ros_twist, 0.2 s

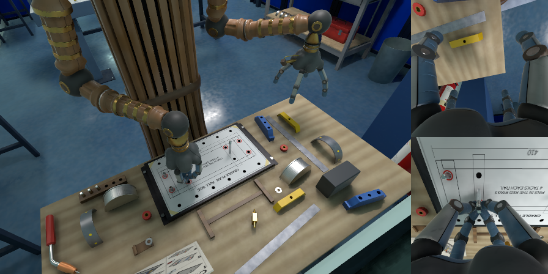R 374 -113 67, 0 0 -100, 71 70 0, 6, tips 0 -13 179, 12 0 179, 0 13 179, -13 0 178. L 284 521 174, 0 0 -100, -87 -50 0, 195, tips 0 110 179, 110 0 179, 0 -110 179, -110 0 179. Base. Camera 839 -231 813, -60 28 -75, 48 87 -6

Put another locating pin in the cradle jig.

right_twist: {linear: {x: -0.002, y: -0.004, z: -0.006}, angular: {x: 0.00, y: 0.00, z: 0.00}}
right_gripper: {position: 0.000}
right_thumb: {thumb_x: 0.000, thumb_y: 0.000, thumb_z: 0.000}
right_index: {index_x: 0.000, index_y: 0.000, index_z: 0.000}
right_middle: {middle_x: 0.000, middle_y: 0.000, middle_z: 0.000}
right_ring: {ring_x: 0.000, ring_y: 0.000, ring_z: 0.000}
left_twist: {linear: {x: 0.000, y: 0.000, z: 0.000}, angular: {x: 0.00, y: 0.00, z: 0.00}}
left_gripper: {position: 0.195}
left_thumb: {thumb_x: 0.000, thumb_y: 0.000, thumb_z: 0.000}
left_index: {index_x: 0.000, index_y: 0.000, index_z: 0.000}
left_middle: {middle_x: 0.000, middle_y: 0.000, middle_z: 0.000}
left_ring: {ring_x: 0.000, ring_y: 0.000, ring_z: 0.000}
cmd_vel: {linear: {x: 0.000, y: 0.000}, angular: {z: 0.00}}
